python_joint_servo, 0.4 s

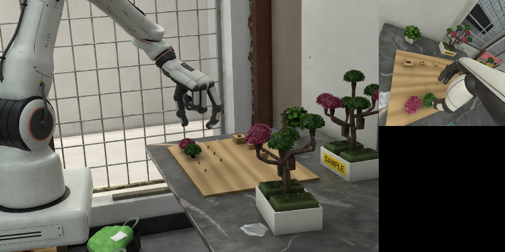R joints -53 20 103 -64 72 87, 498 369 122, 0 -2 -100, 87 -50 1, 60, tips 22 26 177, 34 106 178, 9 108 178, -14 57 94, -30 55 85. Torso joints 430. Base. Camera 289 -1169 544, 11 96 -27, 99 -13 -6
arm.servo_j([-0.933, 0.355, 1.803, -1.112, 1.248, 1.519])
arm.gripper.move(0.060)
arm.move_thumb(0.022, 0.026, 0.177)
arm.move_index(0.034, 0.106, 0.178)
arm.move_middle(0.009, 0.108, 0.178)
arm.move_ring(-0.014, 0.057, 0.094)
arm.move_little(-0.030, 0.055, 0.085)
torso.move(0.430)
base.move(0.000, 0.000, 0.000)

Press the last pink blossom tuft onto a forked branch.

arm.servo_j([-1.029, 0.450, 1.762, -1.112, 1.171, 1.582])
arm.move_middle(0.009, 0.107, 0.178)
